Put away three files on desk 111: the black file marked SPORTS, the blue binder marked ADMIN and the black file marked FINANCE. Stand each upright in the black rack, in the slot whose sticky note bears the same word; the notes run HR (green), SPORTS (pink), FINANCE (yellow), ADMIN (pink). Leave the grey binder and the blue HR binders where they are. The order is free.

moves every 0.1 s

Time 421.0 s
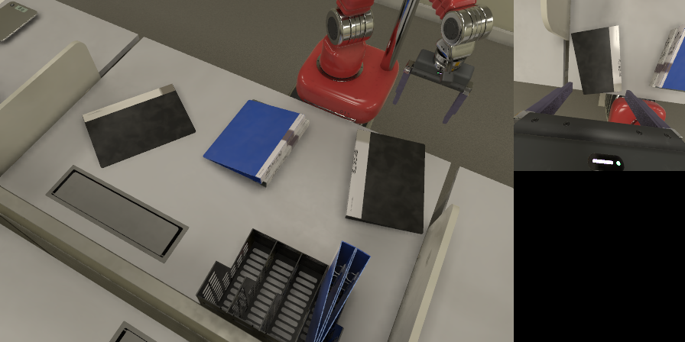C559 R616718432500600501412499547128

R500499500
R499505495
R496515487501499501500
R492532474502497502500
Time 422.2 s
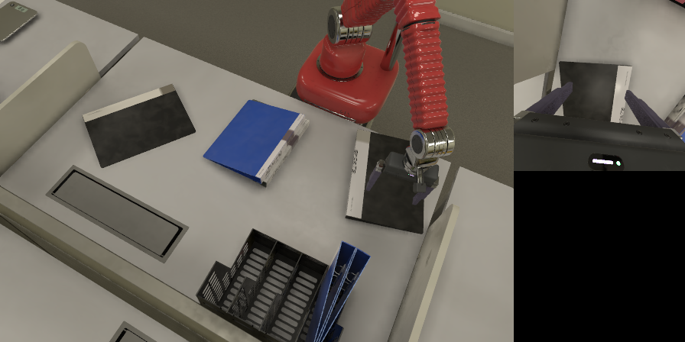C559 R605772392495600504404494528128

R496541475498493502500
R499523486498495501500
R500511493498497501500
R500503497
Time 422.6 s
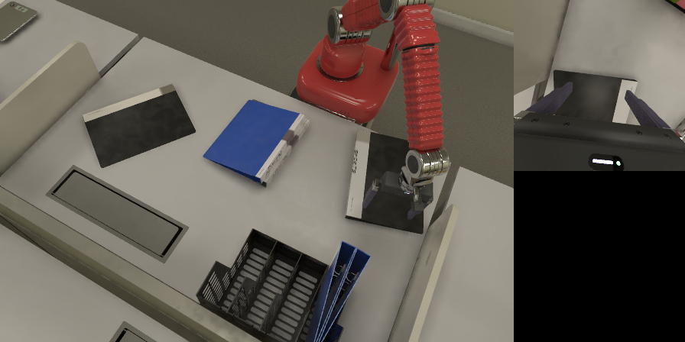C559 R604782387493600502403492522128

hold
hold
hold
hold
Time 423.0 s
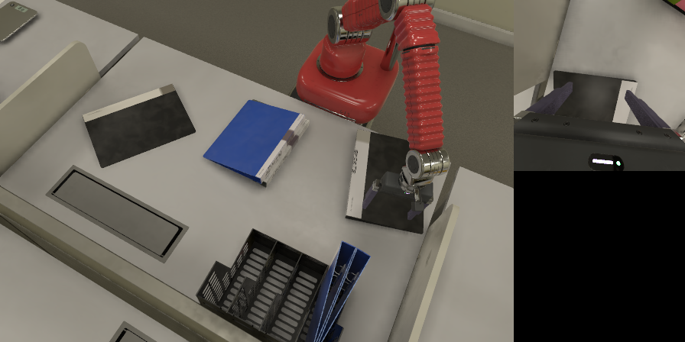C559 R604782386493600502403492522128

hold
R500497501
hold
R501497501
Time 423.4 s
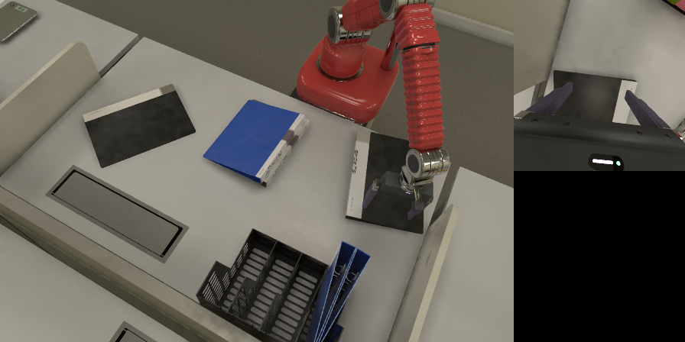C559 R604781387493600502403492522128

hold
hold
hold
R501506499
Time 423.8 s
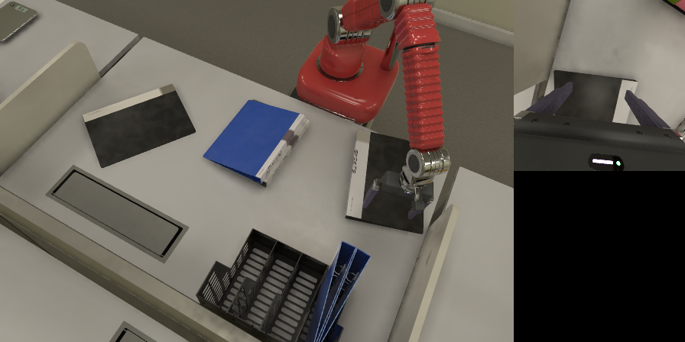C559 R605781387493600502403492522128

R502514498500500501500
R503524499
R503528500
R501527500
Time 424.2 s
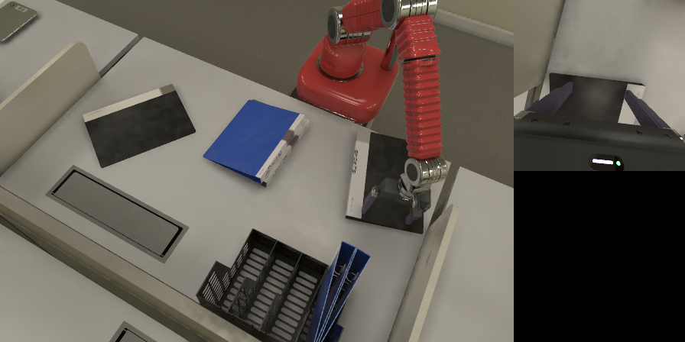C559 R605792386492600502403491522128

R499521499500501500500
R495512498500503500500
R490512496500506501500
R481512494500512501500
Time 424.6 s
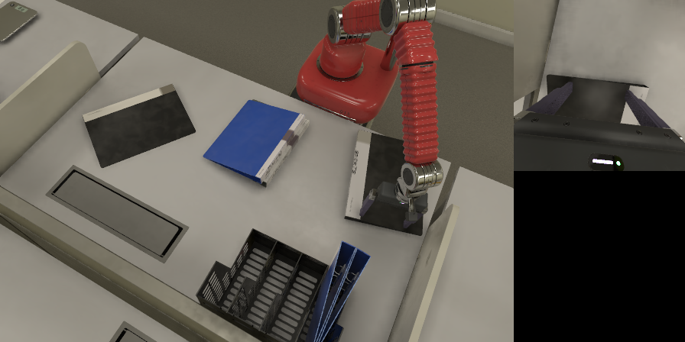C559 R604793385493600503404492526128

R475512494500518501500
R471512498500522501500
R472512504500525501500
R474512513501527501500
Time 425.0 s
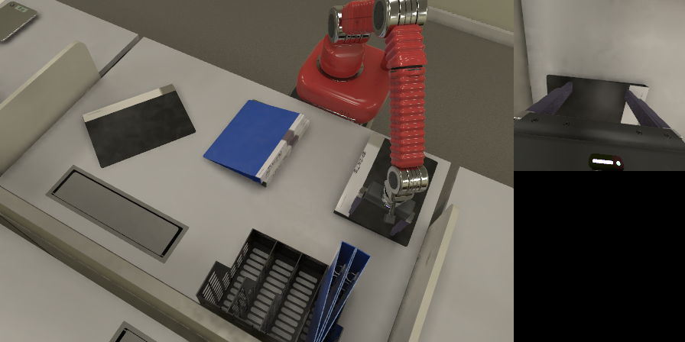C559 R594793383493600504415492552128

R478512521501527501500
R483512529501527501500
R488512535501528501500
R492512540501528501500
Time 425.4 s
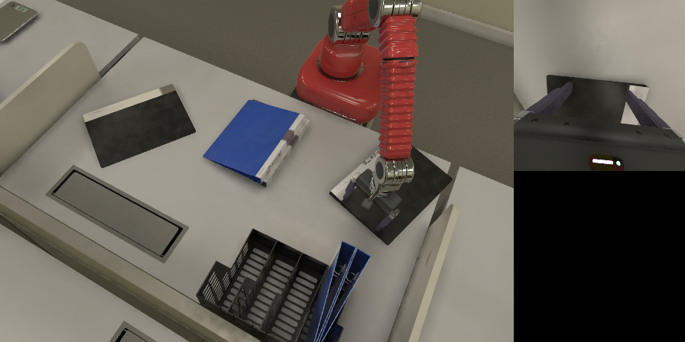C559 R589793391494600506434492575128

R495512545502528500500
R499513549502528500500
R503513553502528500500
R507513556502527500500
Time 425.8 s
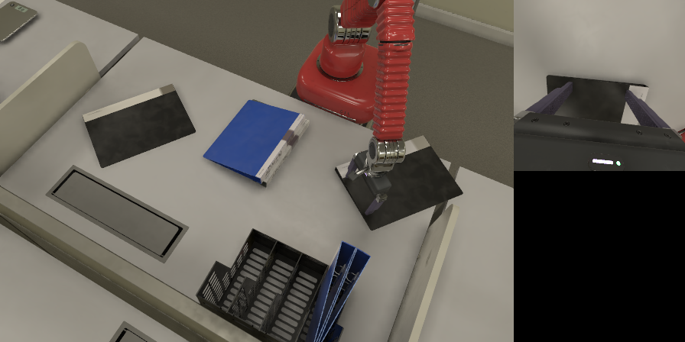C559 R588793407497600507464492593128

R509513559502527500500
R511513560502526500500
R513512558502525499500
R513507551502522499500
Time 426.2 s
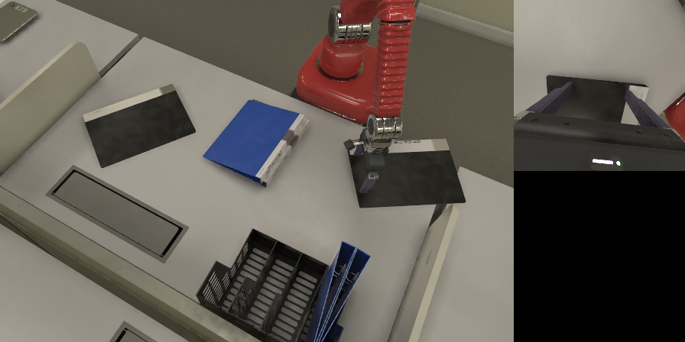C559 R592793430500600508500492600128

R512499543502517500500
R511485529503508501500
R513470516504498502460
R525464511506483507460
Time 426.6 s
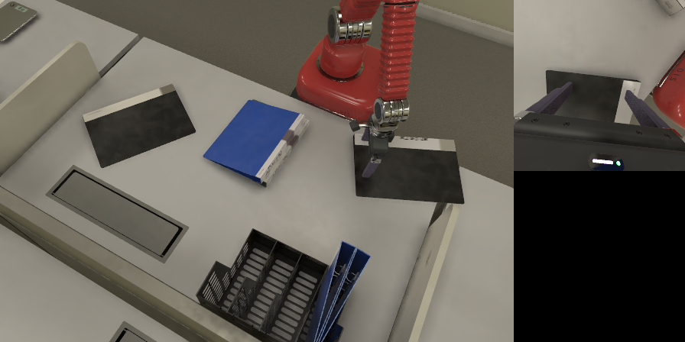C559 R597786440498599511506489599128

R537469513508471513460
R546476513509466516500
R547480512510467517460
R550483512510469517460
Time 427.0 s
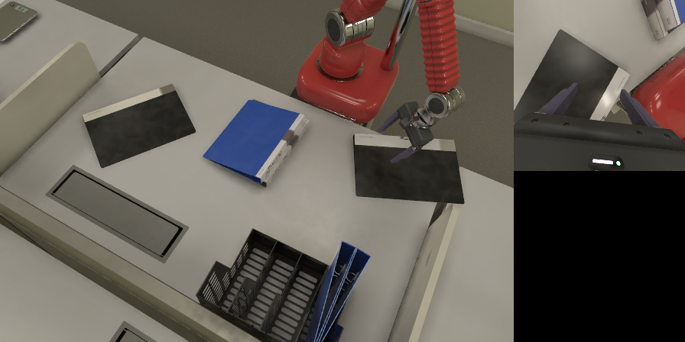C559 R614777445469594515466474591098

R554483513511470518463
R558483515512471519500
R564482518514472521500
R568484520516473523500
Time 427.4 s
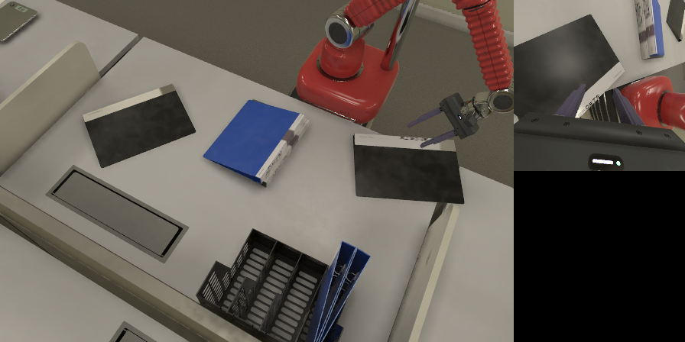C559 R638770451439579511445448566066

R568488520516475524500
R565493519516477523500
R563500519516477522500
R562508520516475522500
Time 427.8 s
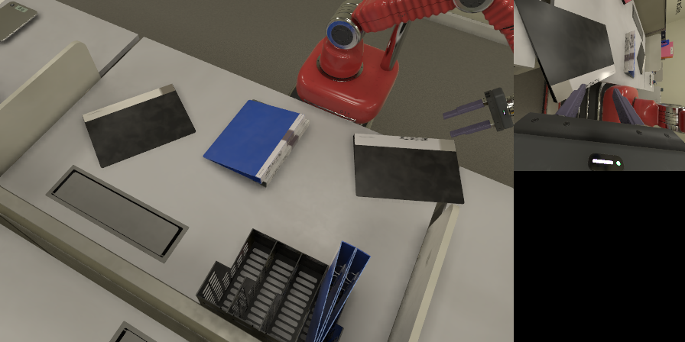C559 R661768458418557502448423538066

R556522522516470521500
R548538523517464519500
R527548518515463523500
R504551510508467529500
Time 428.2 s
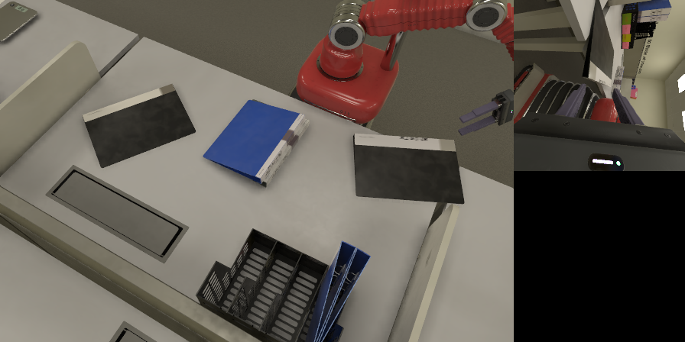C559 R680783467410529467471404496066

R490541502500476528500
R489524499495485522500
R493509497494493513500
R495503498496497507500
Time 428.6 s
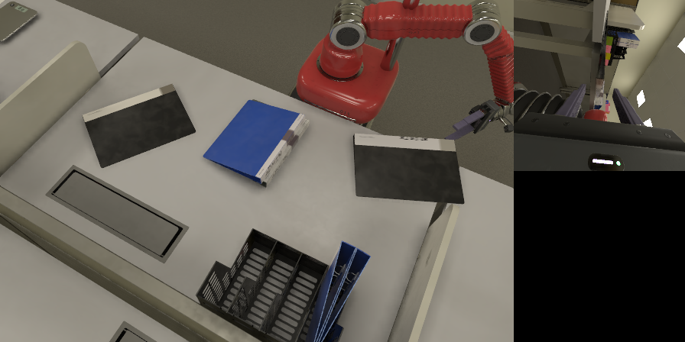C559 R677793467414502450499400499066

R498500499498499503500
hold
hold
hold
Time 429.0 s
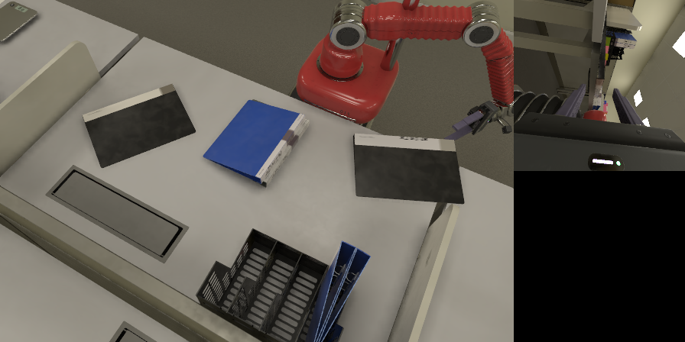C559 R677793467414500449500400500066

hold
hold
R499499499
hold
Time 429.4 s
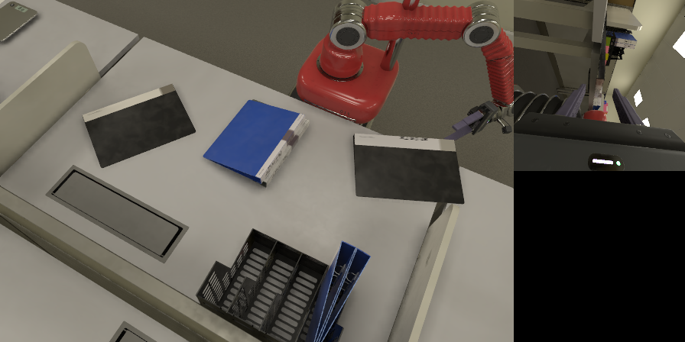C559 R676793467414500449500400500066

hold
hold
R494498496500500500479
R488498491
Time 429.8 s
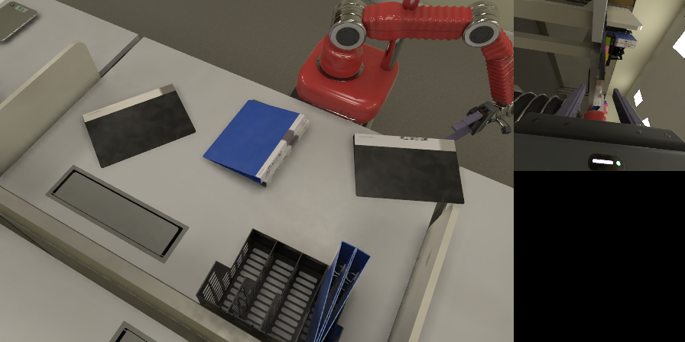C559 R675793466414500449500400500066

R480498485
R475498482
R473498482
R475498484
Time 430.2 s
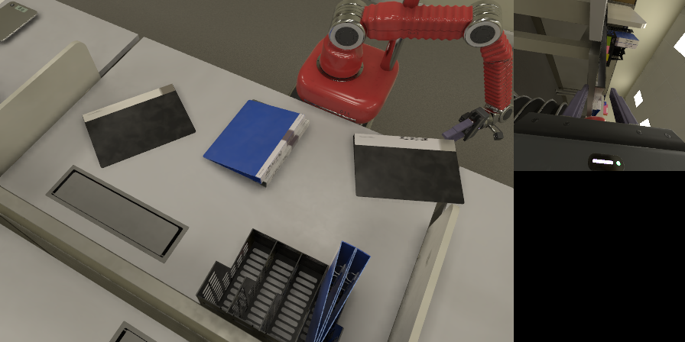C559 R665793459414500449500400500047

R478498486
R480499488
R484499491
R490498494
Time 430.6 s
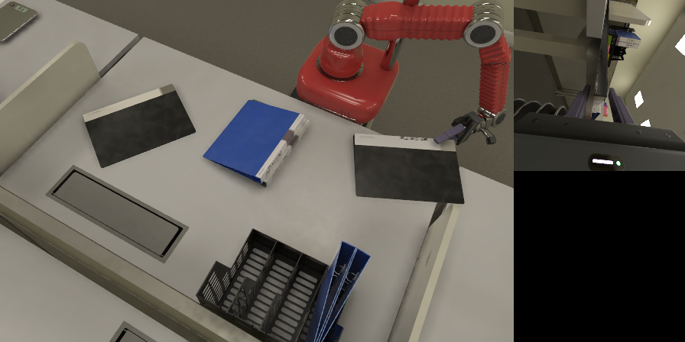C559 R658793454414500449500400500045

R495498497
hold
hold
R500499500500500500460
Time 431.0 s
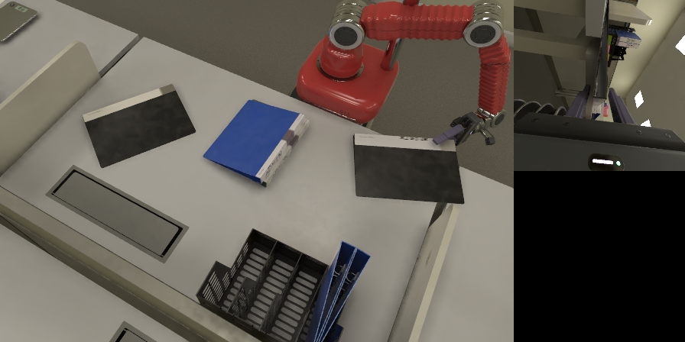C559 R657793454414500449500400500045

R500499500500500500460
R500499500500500500460
hold
R500498500500500500460
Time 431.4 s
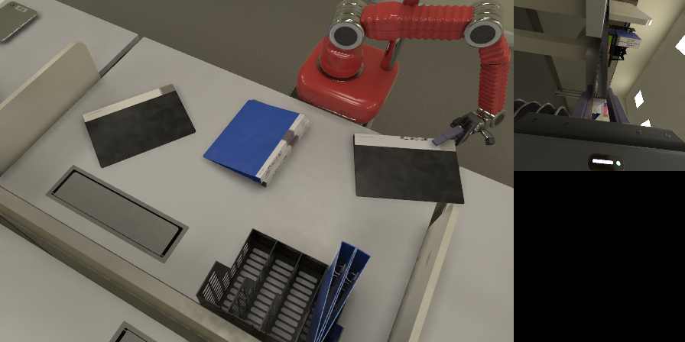C559 R657793454414500449500400500033

R500498500500500500467
hold
hold
R500498500
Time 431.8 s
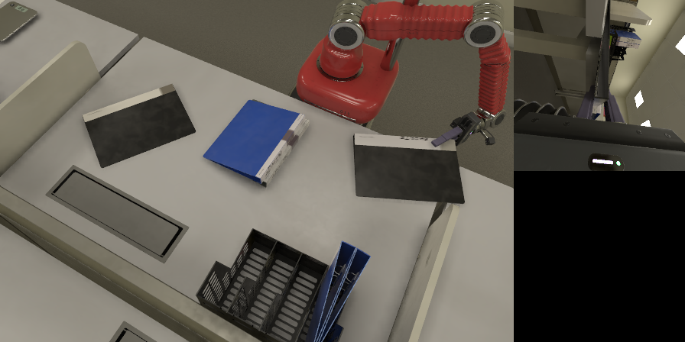C559 R657793454414500449500400500021

R499493500
R499486499
R499476498
R499470497
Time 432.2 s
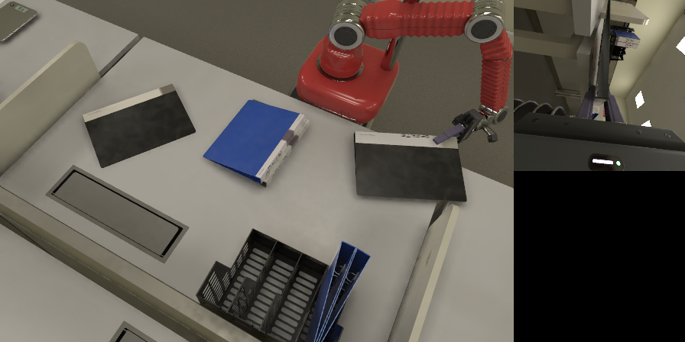C559 R657787453414501449499400499021

R498472497
R498479498
R499488499
hold
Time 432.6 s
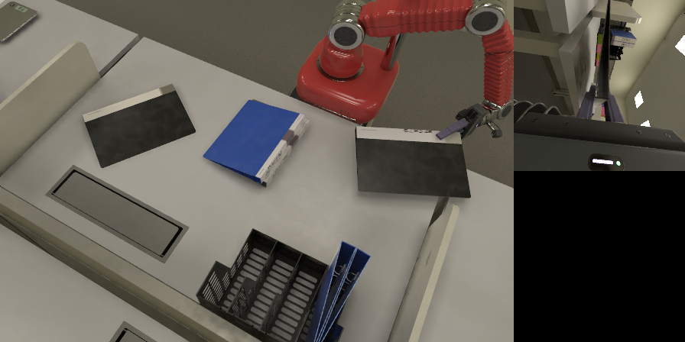C559 R656780453414501449499400499021

R500497500499500501500
hold
R500498500
R497492499499501500500
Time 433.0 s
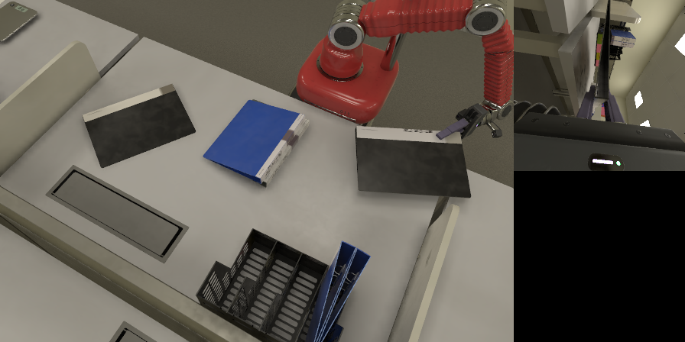C559 R656780453414501449500400500021

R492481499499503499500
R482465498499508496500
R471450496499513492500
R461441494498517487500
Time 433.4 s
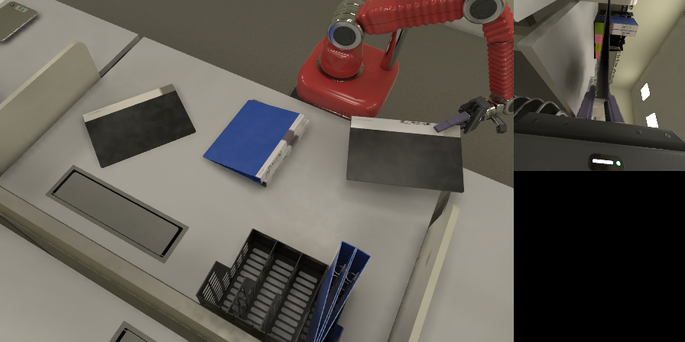C559 R650769452410506457493400500021

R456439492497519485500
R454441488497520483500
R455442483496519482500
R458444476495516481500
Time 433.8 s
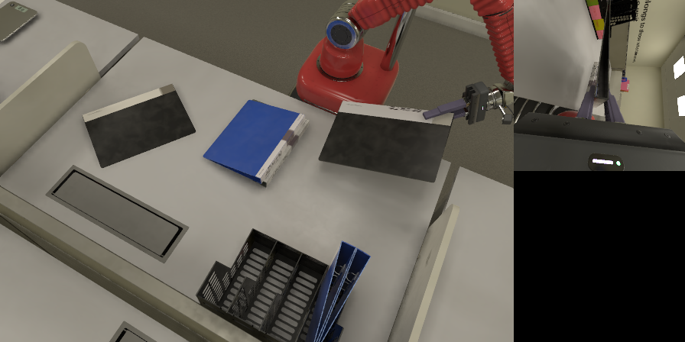C559 R630743446407532484466406510021

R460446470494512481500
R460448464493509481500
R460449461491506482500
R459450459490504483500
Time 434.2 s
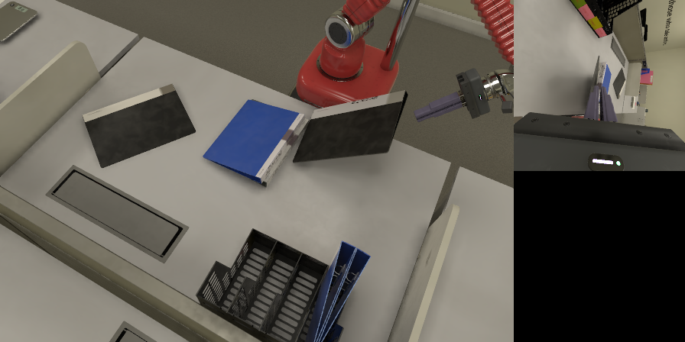C559 R615724431417556491444421524000

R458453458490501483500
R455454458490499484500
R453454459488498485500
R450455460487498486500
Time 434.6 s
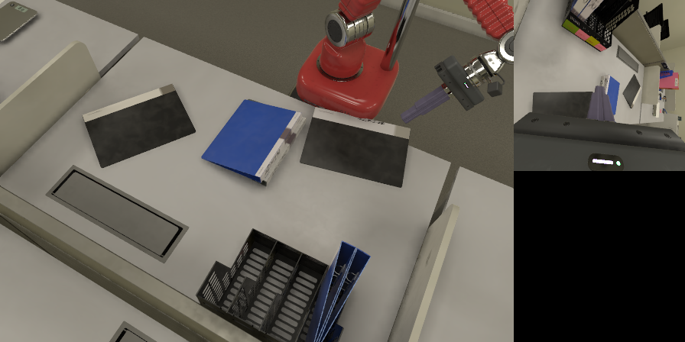C559 R599709417430570484429437532000

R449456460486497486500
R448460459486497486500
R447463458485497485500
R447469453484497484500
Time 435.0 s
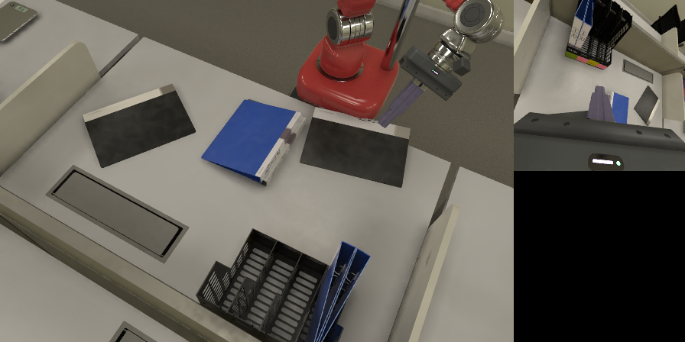C559 R576692398450580467416464540000

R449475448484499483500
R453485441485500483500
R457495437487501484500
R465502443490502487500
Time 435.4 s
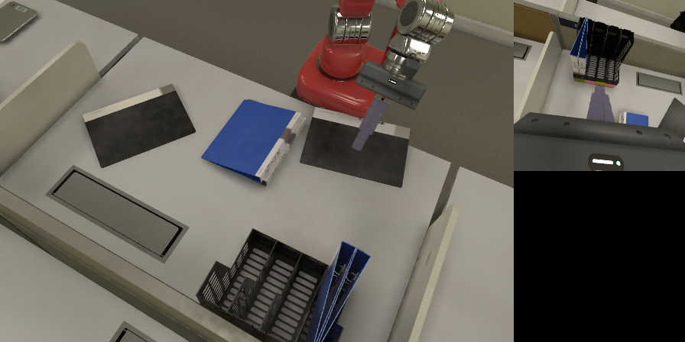C559 R558687375469582453411492545000

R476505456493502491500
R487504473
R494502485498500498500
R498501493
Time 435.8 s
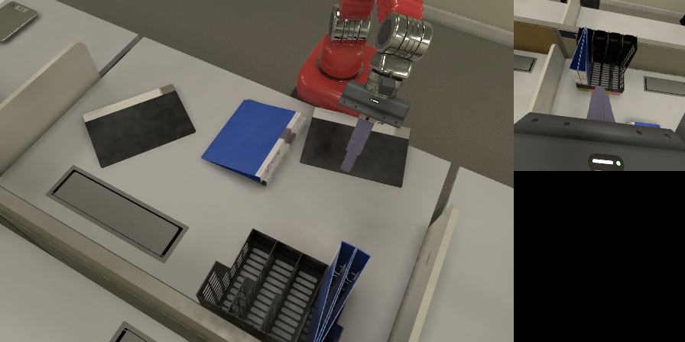C559 R553689365473582450412500547000

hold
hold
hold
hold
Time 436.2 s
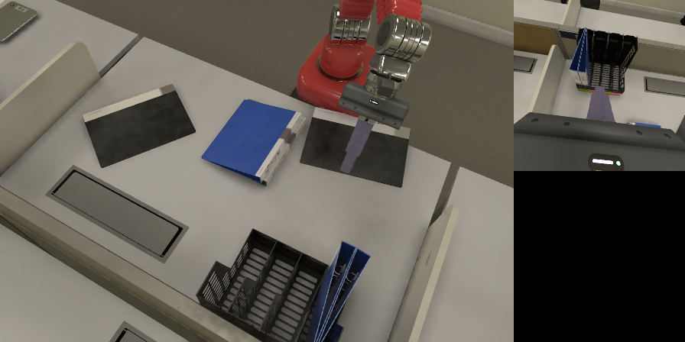C559 R553689365473582450412500547000

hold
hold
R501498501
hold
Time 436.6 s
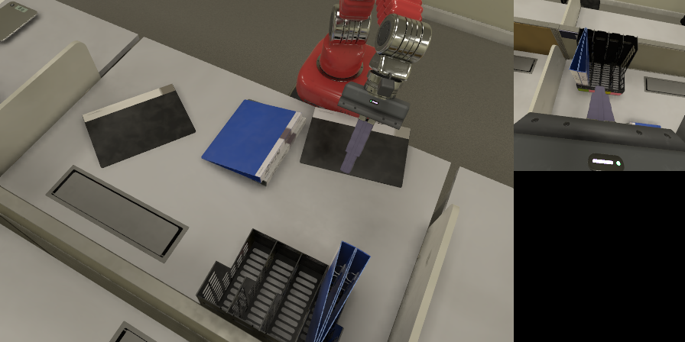C559 R553689365473582450412500547000

hold
hold
R499509511501503497540
R498521524503506493540
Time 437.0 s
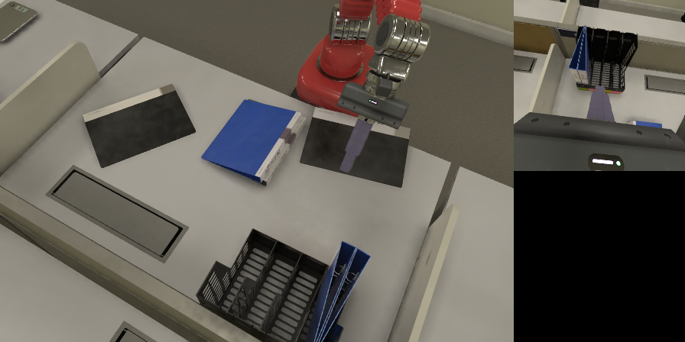C559 R553692368474583451413502549000

R497537543506510488540
R497549556508513484540
R497556565509515481540
R497558567510517481540
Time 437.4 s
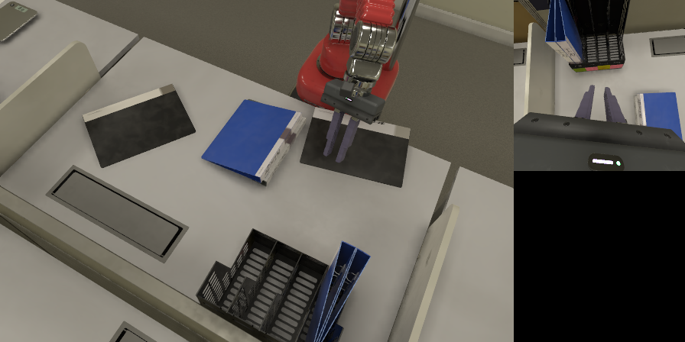C559 R552712390486592464425514565028

R497558567510519481540
R498557567510521482540
R499557568510522483540
R501556568511522483540
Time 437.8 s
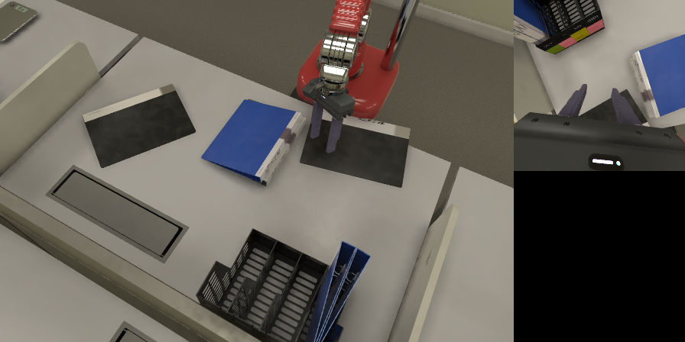C559 R551735417500598478451519585064

R502556567511522483540
R502556567512523483540
R503555568513525484540
R503555568514526484540
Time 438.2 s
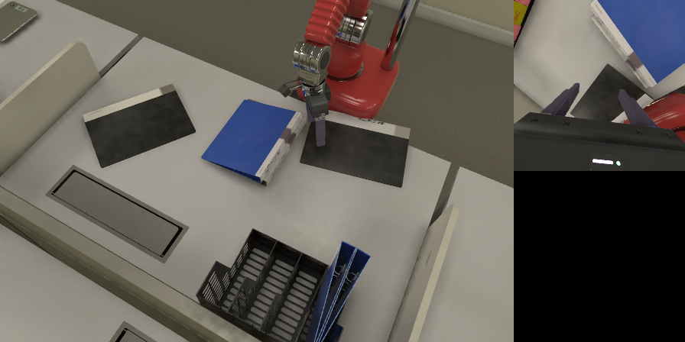C559 R552758444518598491486512598100

R504555565514529484532
R505553559513529485500
R505542545510523490500
R503529529507515495500
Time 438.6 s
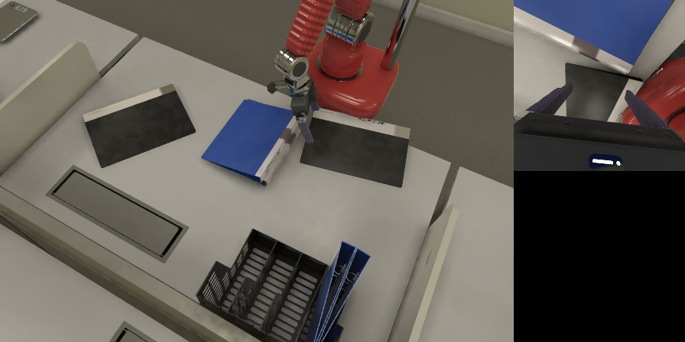C559 R553777465534594496522496597128

R501515515504508498500
R500507507502504499500
R500501502501501500500
hold
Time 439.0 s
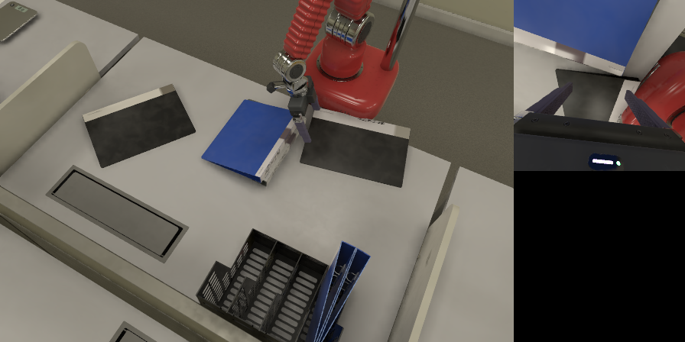C559 R553780467535594497527493596128

R500498500
hold
hold
R501506500499500500500
R502515499498501500500
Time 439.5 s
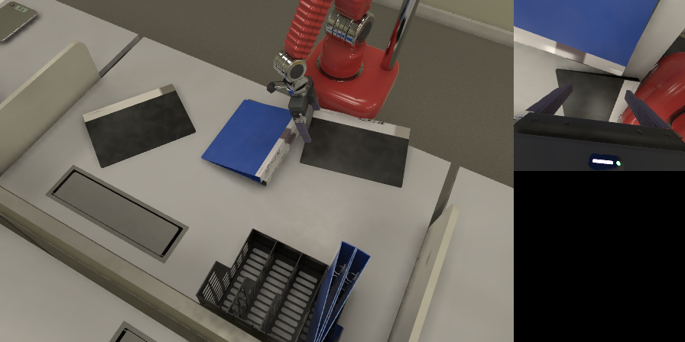C559 R554781467535594497527493596128

R502525500498501499500
R501528500
R501526500
R501519498
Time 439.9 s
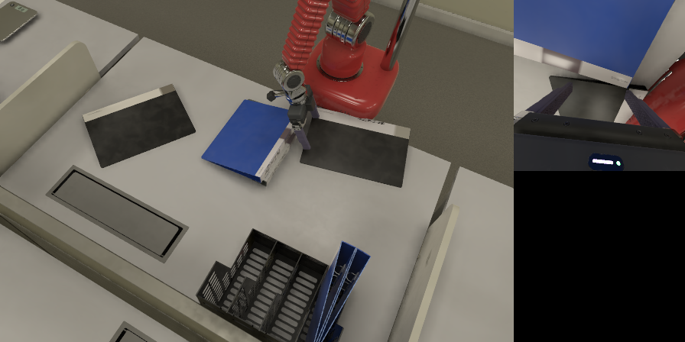C559 R554792467536593495528494596128

R503511491500501502500
R506511480498501504500
R513511466499501506500
R519511458499500507500
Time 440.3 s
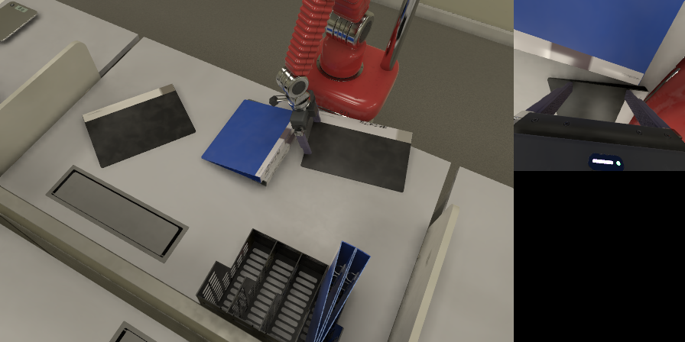C559 R556792462532595498529492595128

R528511456500498507500
R536511459500496506500
R544511466499492505500
R550511474499488503500
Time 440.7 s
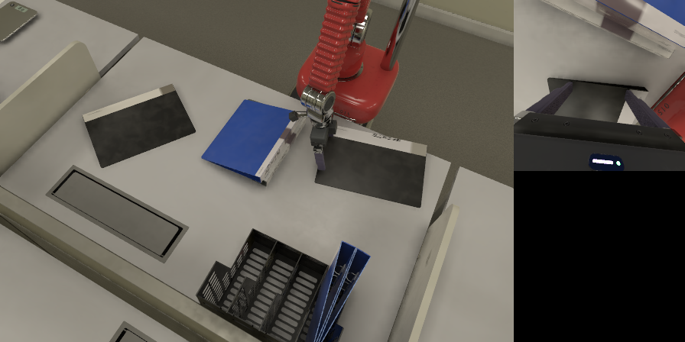C559 R567793447522598503525492597128

R553510481499485502500
R554508487499485501500
R545500494499488500500
R535489498500491499460
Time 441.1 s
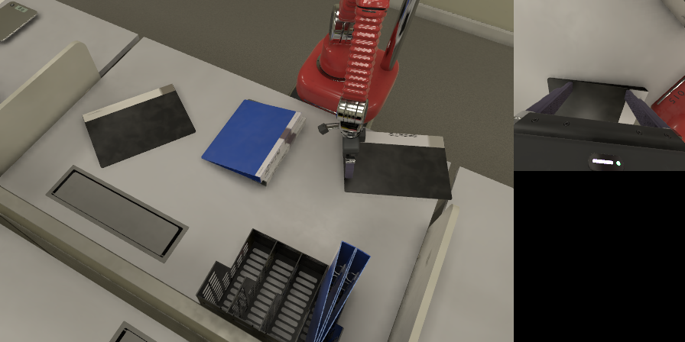C559 R585793441516598507506492599128

R529475502502490499460
R528464504505484502460
R535467509508475506500
R543475512510468511460
